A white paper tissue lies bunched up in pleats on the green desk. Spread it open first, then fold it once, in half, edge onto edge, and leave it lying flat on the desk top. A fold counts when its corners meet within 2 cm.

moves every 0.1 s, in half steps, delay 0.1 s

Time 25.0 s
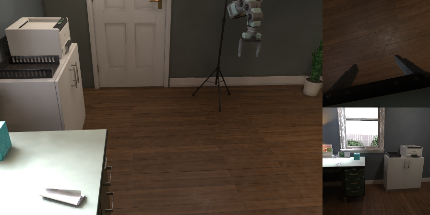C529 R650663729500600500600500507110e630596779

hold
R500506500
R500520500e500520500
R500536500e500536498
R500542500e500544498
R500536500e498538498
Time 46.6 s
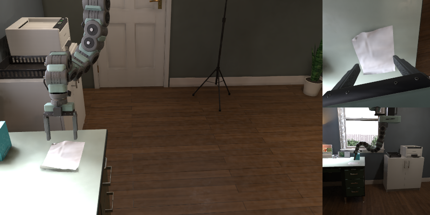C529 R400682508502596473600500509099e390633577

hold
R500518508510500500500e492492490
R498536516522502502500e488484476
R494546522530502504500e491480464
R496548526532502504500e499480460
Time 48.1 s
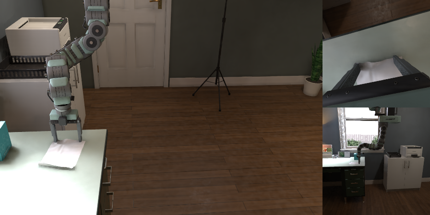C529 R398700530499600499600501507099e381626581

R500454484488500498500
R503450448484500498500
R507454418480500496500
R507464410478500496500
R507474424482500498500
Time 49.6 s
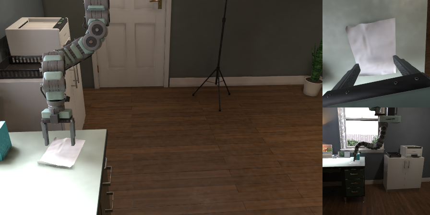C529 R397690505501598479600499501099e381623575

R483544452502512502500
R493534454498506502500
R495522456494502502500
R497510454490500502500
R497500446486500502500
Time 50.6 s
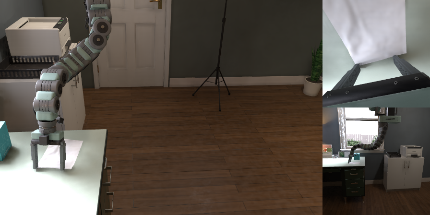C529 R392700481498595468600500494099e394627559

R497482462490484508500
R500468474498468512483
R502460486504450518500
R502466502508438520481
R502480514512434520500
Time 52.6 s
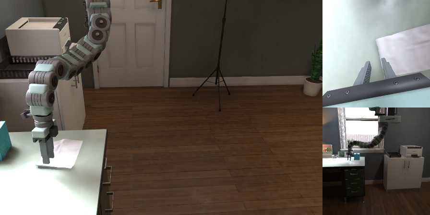C529 R394689481500599486506514599033e399617545

R512534514504500500500
R508534510504500502500
R504532506502500500494
R504528502
R500520502
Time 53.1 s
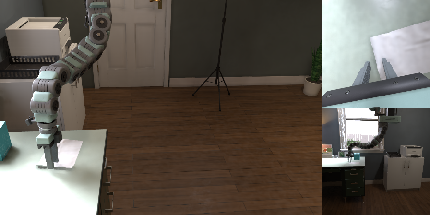C529 R396698483500599489506511599036e402620545

R502512500500500502504
hold
R500502500500500500500
hold
hold
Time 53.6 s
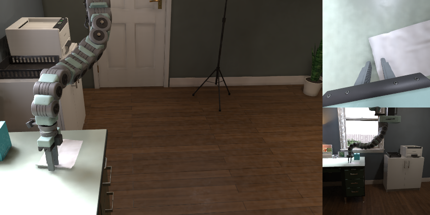C529 R396700483499599490506511599030e403622545

hold
hold
hold
R500500500500500500485
R500502500
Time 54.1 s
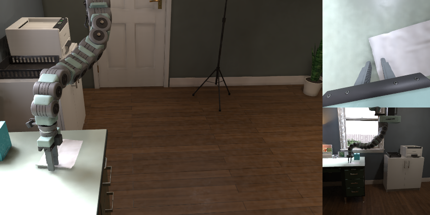C529 R396700483499599489506511599030e403622545

hold
hold
hold
hold
hold
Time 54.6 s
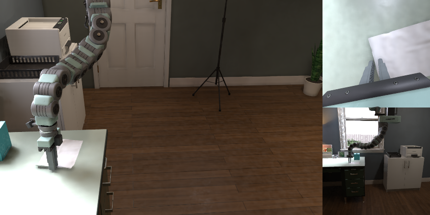C529 R396700483499599489506511599015e403622545

hold
R500500500500500500485
hold
R500502500
hold
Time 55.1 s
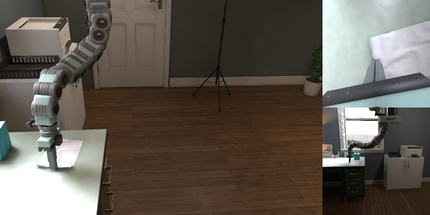C529 R396700483499599489506511599001e403622545

hold
hold
hold
hold
hold
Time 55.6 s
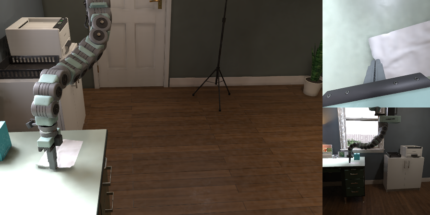C529 R396700483499599489506511599001e403622545

hold
R502480510496498500500
R502462524492496500500
R503452540490494500500
R507446544488492498500e441500571
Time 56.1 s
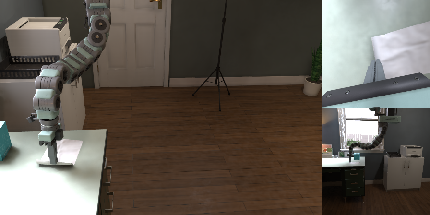C529 R396696485499599486504514599001e399623550

R503444550484494498500e433492579
R499450556482496498500e431488583
R501462564484498498500e437492589
R501472568484498498500
R501492572486500498500
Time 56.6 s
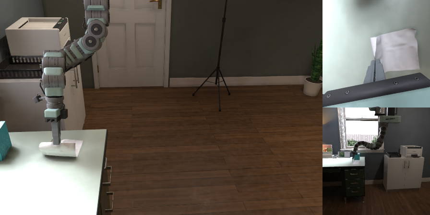C529 R397682501499595470500530595001e383622572

R499508572488500496500
R501524568
R499530558496498498500
R501530542
R500522530
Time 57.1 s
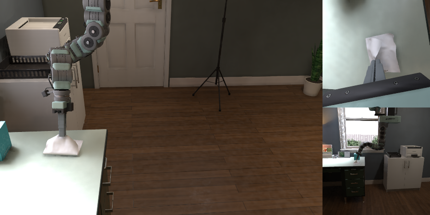C529 R397686518499593462500538593001e376626594

R500512514
hold
R500500500
hold
hold
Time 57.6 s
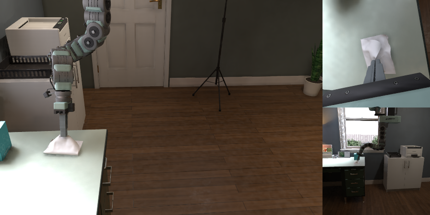C529 R397688521500593463500537593001e376627599

hold
R500500502
R498504510496496500500
R496506518492492498500e499516542
R496512526488490498500e503524558
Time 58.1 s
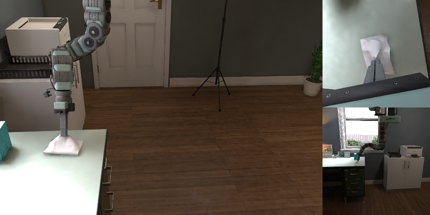C529 R397688522500592462498538592001e376627600

R496514526488490498500e501520564
R496522520490492500500
R498524508490496500500
R500526502492498498500
R500526502494498498500e510524522
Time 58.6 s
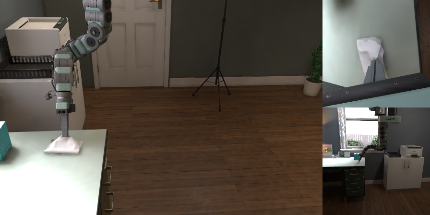C529 R397693527504588453492547588001e376632613

R498520502496500500500
R500512500496500500500
hold
R500502498
hold
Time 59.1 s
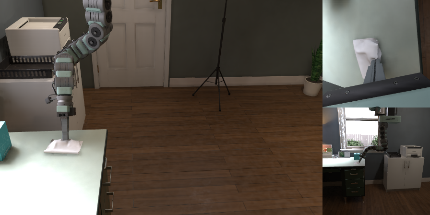C529 R396697527505587450492550586001e378635617

hold
hold
R500496498502500492500
R500490496504500484500
R500484492504500478500
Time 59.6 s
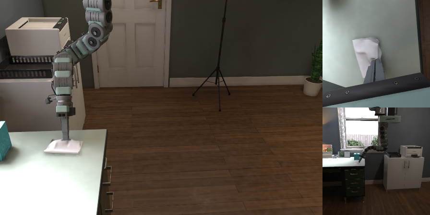C529 R396697527508587451494549587001e377636616

R502484492504500474500
R502484492506500472500
R500484492506500474500
R502486494504500480500
R502492498502500488500
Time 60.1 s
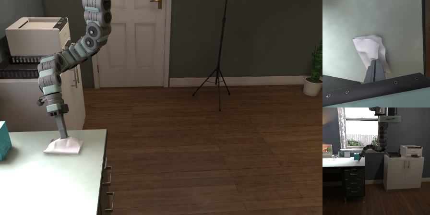C529 R396693525526585455504546589001e373637613

R500496500502500494500
hold
hold
hold
hold
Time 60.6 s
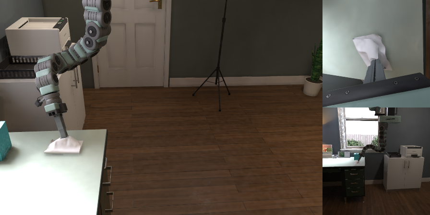C529 R397692524531584456507545589001e372638612

hold
hold
R496500506500498500500
R494498512500496500500
R494500516500496498500
